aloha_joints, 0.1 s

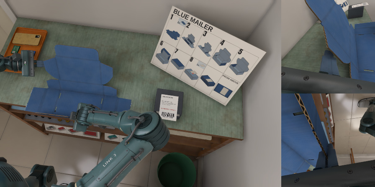R joints 96 37 -132 115 68 -26 -8, 392 -84 33, 14 44 -89, -98 -5 -18, 3. L joints 56 38 -72 73 -43 34 -109, 596 83 112, 36 -87 -34, -88 -19 -44, 0. Torso joints 414. Base. Camera 156 -402 984, 40 7 -92, 19 -98 1
[0.975, 0.666, -1.253, 1.269, -0.753, 0.597, -1.896, 0.00, 1.675, 0.653, -2.312, 2.009, 1.181, -0.457, -0.142, 0.02, 0.414, 0.000, 0.000, 0.000]

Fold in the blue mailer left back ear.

[0.980, 0.668, -1.256, 1.273, -0.754, 0.596, -1.888, 0.00, 1.672, 0.626, -2.283, 1.906, 1.612, -0.501, -0.475, 0.00, 0.412, 0.000, 0.000, 0.000]
